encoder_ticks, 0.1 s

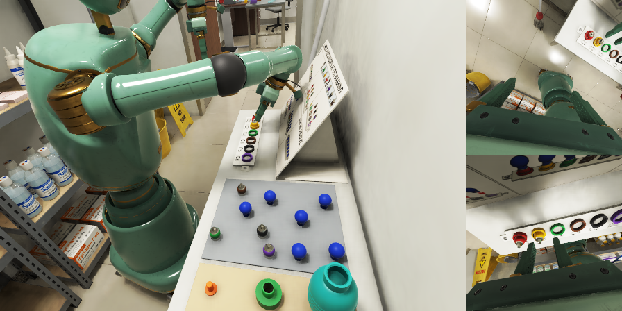R joints 110 1 -108 55 -85 107 -148, 535 13 68, -43 13 -89, -29 -96 0, 35. L joints 144 58 -97 130 163 -119 113, 374 227 249, 0 0 -100, 0 -100 0, 110. Torso joints 194. Camera 410 -754 489, 2 79 -61, 99 -10 -11
3298,2062,821,2678,1076,3268,361,35,3690,2705,943,3523,3904,689,3336,110,194

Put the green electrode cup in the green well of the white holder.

3326,2162,830,2823,1067,3232,423,35,3690,2705,943,3524,3905,689,3337,110,194
